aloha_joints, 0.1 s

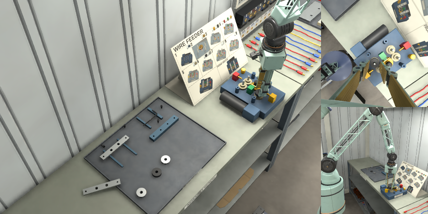R joints 19 37 126 0 17 -63, 606 -197 886, 0 0 -100, 70 -72 0, 42. Torso joints 146. Base. Camera 122 929 2099, 46 -46 -76, -73 -69 -3
[0.330, 0.654, 2.199, 0.008, 0.288, -1.107, 0.24, 0.146, 0.000, 0.000, 0.000]

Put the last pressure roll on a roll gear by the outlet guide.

[0.296, 0.623, 2.199, 0.005, 0.321, -1.053, 0.29, 0.146, 0.000, 0.000, 0.000]
